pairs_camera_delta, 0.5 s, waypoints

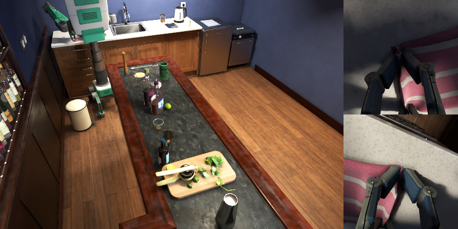R -1333 -1007 3124, 4 77 64, -87 34 -36, 5. L -1382 -1073 3207, 4 76 64, 87 -34 36, 5. Base. Camera 2069, -1 -78 -62

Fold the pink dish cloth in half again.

R: position x=+5 y=+2 z=+5 rotation rx=-0.1 ry=+0.2 rz=-0.2 grip=-1 | L: position x=+5 y=+2 z=+5 rotation rx=-0.2 ry=+0.1 rz=+0.0 grip=-1 | base forward=+0 left=+0 turn_left=+0.0
